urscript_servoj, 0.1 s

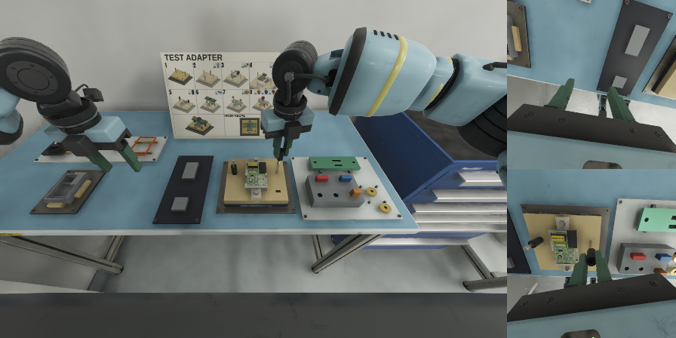R joints 127 22 -95 90 -80 89 52, 524 -76 982, -1 0 -100, 26 -96 0, 16. L joints 121 62 -82 113 96 -100 -128, 455 314 1002, 0 0 -100, 1 -100 0, 62. Torso joints 405. Base. Head 0 50. Camera 191 0 1306, 64 0 -77, 0 -100 0
servoj([2.2164, 0.3793, -1.6564, 1.5632, -1.4014, 1.5562, 0.9093]) # right
rq_move(218) # right
servoj([2.1094, 1.0841, -1.4283, 1.9770, 1.6802, -1.7484, -2.2287]) # left
rq_move(112) # left
set_torso([0.405])
set_base([0.000, 0.000, 0.0000])
set_head([-0.0004, 0.8722])

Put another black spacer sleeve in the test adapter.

servoj([2.2131, 0.3769, -1.6578, 1.5622, -1.4043, 1.5530, 0.9101]) # right
rq_move(254) # right
set_base([0.000, 0.000, 0.0001])
set_head([0.0013, 0.8704])
